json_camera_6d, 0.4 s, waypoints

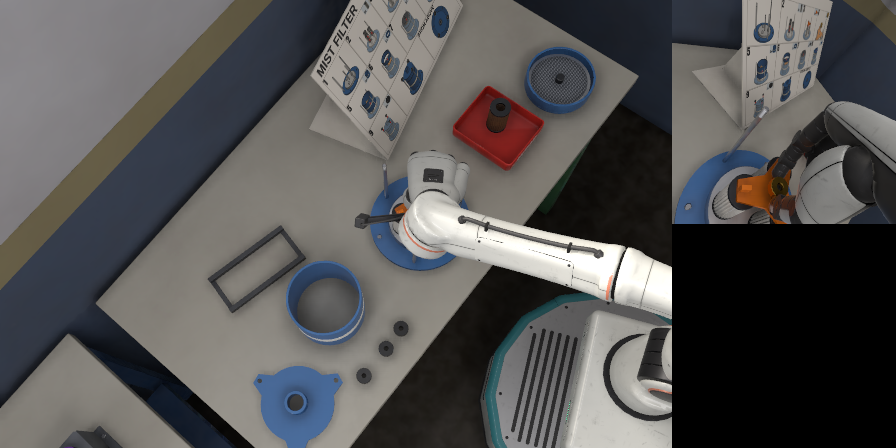R 165 -45 1392, 9 32 94, 12 -94 30, 7, tips 14 46 177, 28 85 177, 9 63 99, -14 58 88, -31 58 79. Camera 2308, -9 -31 -95
{"arm": {"position": [0.165, -0.045, 1.392], "rotation": [-0.989, -0.088, 0.123, 0.122, -0.945, 0.305], "gripper": 0.007, "thumb": [0.014, 0.046, 0.177], "index": [0.028, 0.085, 0.177], "middle": [0.009, 0.063, 0.099], "ring": [-0.014, 0.058, 0.088], "little": [-0.031, 0.058, 0.079]}}

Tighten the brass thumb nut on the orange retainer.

{"arm": {"position": [0.164, -0.045, 1.392], "rotation": [-0.989, -0.088, 0.123, 0.122, -0.945, 0.305], "gripper": 0.007, "thumb": [0.022, 0.044, 0.176], "index": [0.022, 0.088, 0.177], "middle": [0.009, 0.063, 0.098], "ring": [-0.014, 0.058, 0.087], "little": [-0.030, 0.058, 0.078]}}
